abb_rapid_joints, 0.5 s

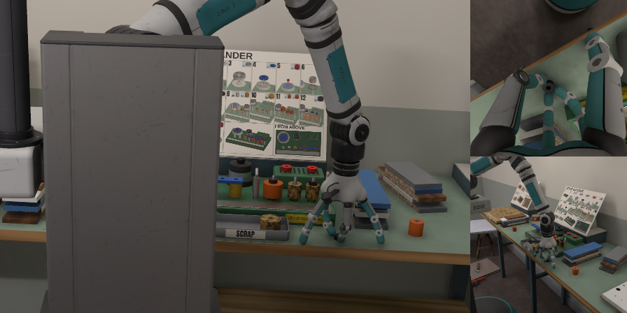R joints 61 56 97 0 26 -60, 315 -467 -21, 0 0 -100, 100 -2 0, 22, tips 0 -19 146, 89 -29 145, 12 15 146, -11 15 146, -89 -29 145. Torso joints 830. Base. Camera -1178 -19 646, 94 -12 -31, -11 -99 5
MoveAbsJ [61.4,56.0,97.5,0.0,26.3,-60.3], vmax, fine, tool0;
g_MoveTo 22.2;
Set_thumb [0.0,-19.1,145.8];
Set_index [88.8,-29.2,145.5];
Set_middle [11.7,15.3,145.6];
Set_ring [-11.2,15.2,145.7];
Set_little [-89.5,-29.3,145.1];
Set_torso [829.9];
Set_base [0.0,0.0,0.0];

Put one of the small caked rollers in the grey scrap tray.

MoveAbsJ [60.2,49.7,100.2,-0.2,30.2,-57.6], vmax, fine, tool0;
g_MoveTo 46.4;
Set_thumb [0.0,-31.1,146.8];
Set_index [111.5,-36.4,130.3];
Set_middle [18.7,24.8,146.5];
Set_ring [-18.1,25.7,146.6];
Set_little [-110.6,-36.4,131.4];
